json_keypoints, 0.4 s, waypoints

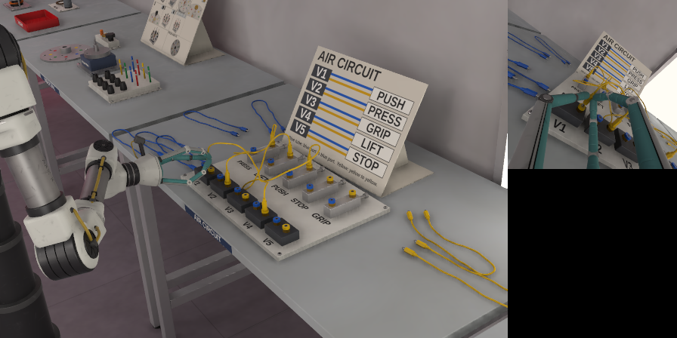R 556 -60 78, 98 -13 -14, -11 -99 10, 4, tips 0 -13 198, 5 5 197, -4 5 197. Base. Camera -322 -1390 902, 54 69 -48, 76 -64 -7
{"arm": {"points": [438.5, -44.4, 95.2, 557.6, -47.6, 76.7, 554.9, -71.6, 79.2], "thumb": [0.0, -12.8, 198.3], "index": [4.8, 4.7, 197.3], "middle": [-3.7, 4.7, 197.4]}, "base": [0.0, 0.0, 0.000]}

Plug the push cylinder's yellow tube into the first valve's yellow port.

{"arm": {"points": [443.5, -46.9, 88.3, 563.2, -45.0, 69.2, 559.3, -79.0, 72.7], "thumb": [0.0, 5.9, 191.8], "index": [-14.5, -8.1, 187.2], "middle": [14.4, -9.2, 187.4]}}
